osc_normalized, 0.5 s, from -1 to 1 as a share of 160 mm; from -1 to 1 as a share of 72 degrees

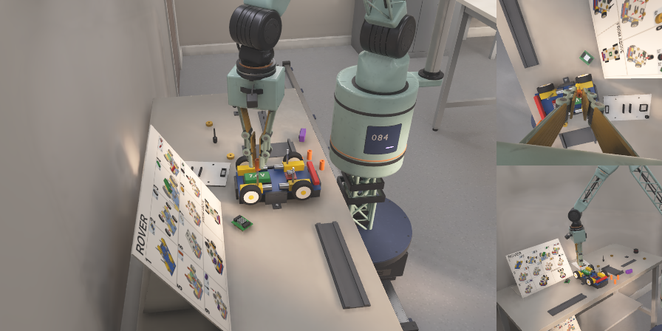R 502 -490 146, 0 0 -100, -37 -93 0, 14. Base. Camera 1445 -586 798, -81 6 -58, 9 100 -3

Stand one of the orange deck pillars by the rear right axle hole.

[0.001, -0.001, -0.053, 0.000, 0.000, 0.000, 1.00, 0.000, 0.000, 0.000]
